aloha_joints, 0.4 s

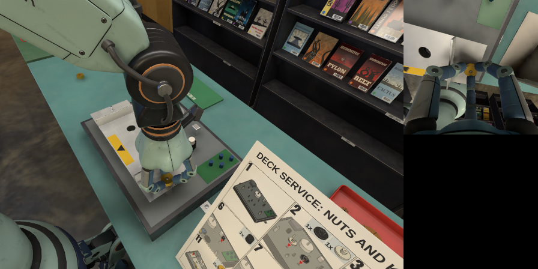R joints 20 -11 135 5 46 86, 258 -93 908, 0 0 -100, -34 -94 0, 19, tips 0 -18 145, 15 8 145, -15 9 145. Torso joints 155. Base. Camera 138 -286 1295, 49 45 -75, 72 -69 6
[0.347, -0.186, 2.349, 0.095, 0.796, 1.508, 0.14, 0.000, -0.018, 0.145, 0.015, 0.008, 0.145, -0.015, 0.009, 0.145, 0.155, 0.000, 0.000, 0.000]

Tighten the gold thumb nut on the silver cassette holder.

[0.343, -0.190, 2.353, 0.090, 0.791, 1.707, 0.03, 0.000, -0.009, 0.141, -0.001, 0.004, 0.137, -0.001, -0.001, 0.136, 0.155, 0.000, 0.000, 0.000]
